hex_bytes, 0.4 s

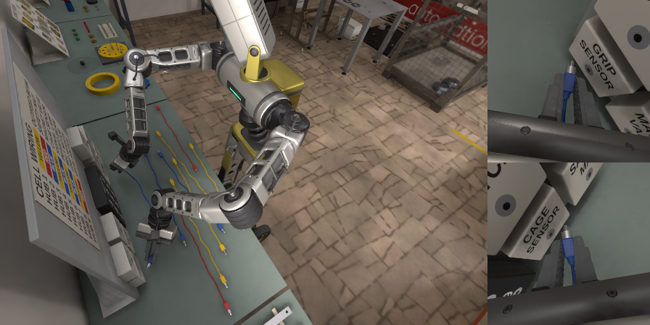R -444 834 572, -65 75 8, 24 10 97, 13. L -230 841 227, -21 75 -62, -97 -10 21, 13. Base. Camera 1743, 7 80 60, 100 -8 0

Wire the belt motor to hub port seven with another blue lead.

A4A9AE636A1680F51AFFF6539CC52A5EC801AE9FFF800800800
